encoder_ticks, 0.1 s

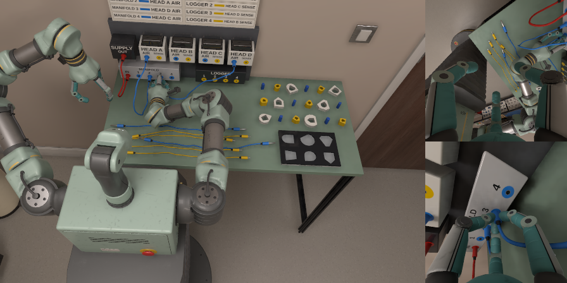R joints 88 7 -124 88 28 -88 -27, 696 3 932, 98 6 -21, -21 7 -97, 7, tips 0 -10 145, 12 7 146, -9 4 145. L joints 111 40 -74 107 -108 129 28, 414 155 1169, 0 -17 -98, 100 0 0, 74, tips 0 45 146, 39 -22 146, -39 -22 147. Torso joints 348. Base. Camera -302 -198 2035, 53 -3 -85, 2 -100 5
3045,2127,636,3052,2366,1045,1745,7,0,-10,145,12,7,146,-9,4,145,3307,2503,1208,3261,814,3516,2370,74,0,45,146,39,-22,146,-39,-22,147,348,0,0,2048

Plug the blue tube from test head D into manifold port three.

3047,2124,631,3033,2362,1064,1741,18,0,11,132,-16,-9,124,19,-11,123,3306,2501,1206,3257,813,3516,2366,74,0,45,146,39,-23,146,-40,-23,147,348,0,0,2048
